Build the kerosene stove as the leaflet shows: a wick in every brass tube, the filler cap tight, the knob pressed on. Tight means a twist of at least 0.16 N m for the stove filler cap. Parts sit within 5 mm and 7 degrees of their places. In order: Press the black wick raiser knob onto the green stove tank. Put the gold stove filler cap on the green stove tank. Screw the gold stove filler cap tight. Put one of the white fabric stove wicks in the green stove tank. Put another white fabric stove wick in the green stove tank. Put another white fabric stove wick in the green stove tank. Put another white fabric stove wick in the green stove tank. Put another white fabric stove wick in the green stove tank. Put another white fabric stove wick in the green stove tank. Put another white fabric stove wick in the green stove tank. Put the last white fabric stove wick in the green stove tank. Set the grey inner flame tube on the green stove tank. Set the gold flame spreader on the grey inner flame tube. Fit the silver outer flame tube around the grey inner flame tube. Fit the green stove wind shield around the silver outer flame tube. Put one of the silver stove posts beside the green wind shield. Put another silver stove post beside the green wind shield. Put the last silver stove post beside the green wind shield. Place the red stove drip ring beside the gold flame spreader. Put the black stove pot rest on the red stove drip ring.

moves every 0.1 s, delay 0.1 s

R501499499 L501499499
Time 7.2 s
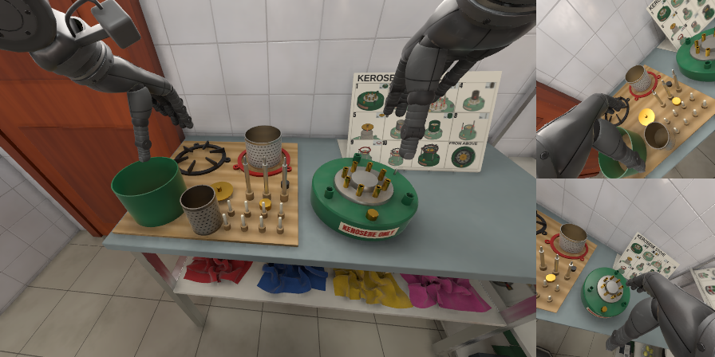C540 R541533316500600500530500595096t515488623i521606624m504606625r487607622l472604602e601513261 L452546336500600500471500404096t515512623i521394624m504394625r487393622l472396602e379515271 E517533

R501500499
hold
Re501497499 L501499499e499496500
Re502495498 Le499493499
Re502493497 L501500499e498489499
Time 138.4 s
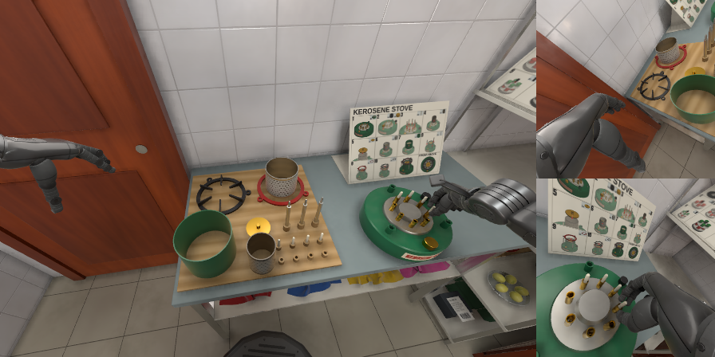C545 R623627346497599511554492584015t515532624i524562625m506563626r490539565l479539559e634574244 L403581326500600501466500406096t515512623i521394624m504394625r487393622l472396602e368583252 E505545

R500493500i500499500
R499482500
R495474500
R488475499
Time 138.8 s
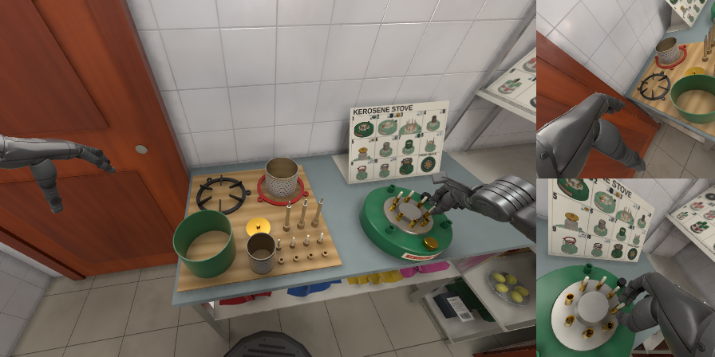C545 R622623346497599511554492584015t515532624i524562625m506562626r490540566l479539559e634573244 L403581326500600501466500406096t515512623i521394624m504394625r487393622l472396602e368583252 E505545

R477482497500496500500
R466491495499490500500
R453498493499484499500
R441502492499481499500e497506508
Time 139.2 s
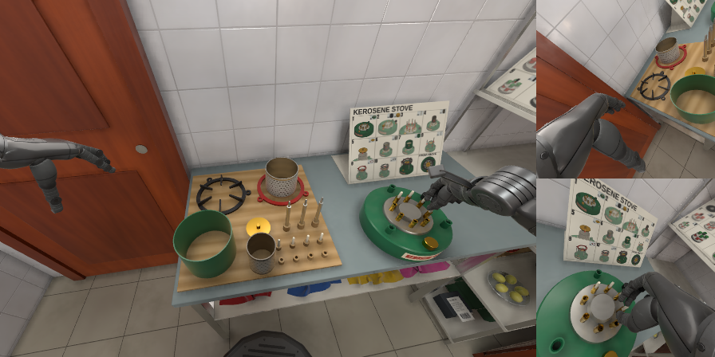C545 R615617345497599511550492586015t515532624i524562625m506562626r490540566l479539559e634572245 L403581326500600501466500406096t515512623i521394624m504394625r487393622l472396602e368583252 E505545

R433503491498480498500e495510514
R429502491498480499500
R429502490498480499500
R430502490498481499500
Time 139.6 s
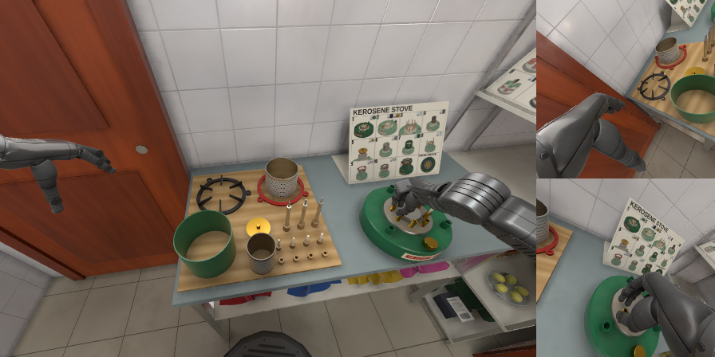C545 R588619341497600508524493597015t515532624i524562625m506562626r490540566l479539559e633576249 L403581327500600501466500406096t515512623i521394624m504394625r487393622l472396602e368584252 E505545

R430502490498481498500
R430503490498480499500
R430502491499480499500
R430503490499480499500e472520538
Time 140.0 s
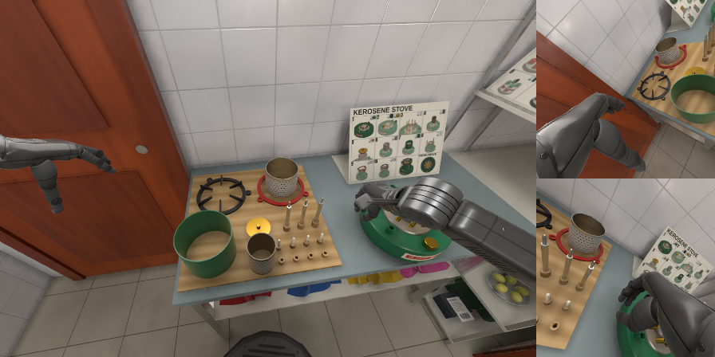C545 R565620337497600505501495600015t515532624i524562625m506562626r490540566l479539559e626585260 L403581326500600500466500406096t515512623i521394624m504394625r487393622l472396602e368584252 E505545

R429502490499480499500
R431502490498480499500
R431502490498480499500
R432503490498479498500
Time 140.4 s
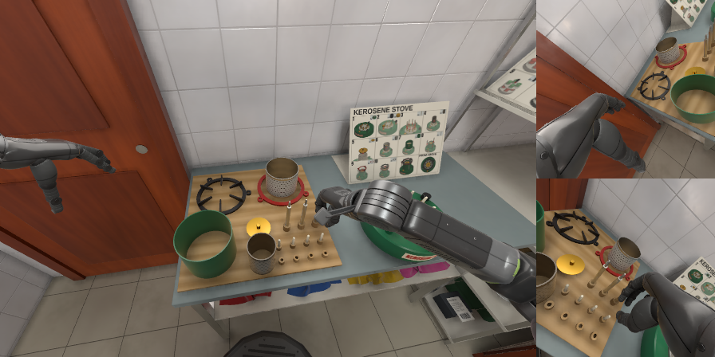C545 R535621333498600502472497596015t515532624i524562625m506562626r490540566l479539559e614592275 L403581326500600500466500406096t515512623i521394624m504394625r487393622l472396602e368583252 E505545

R439508491499480498500
R449514492499484499500
R464524494499490500500
R477533496e485515500
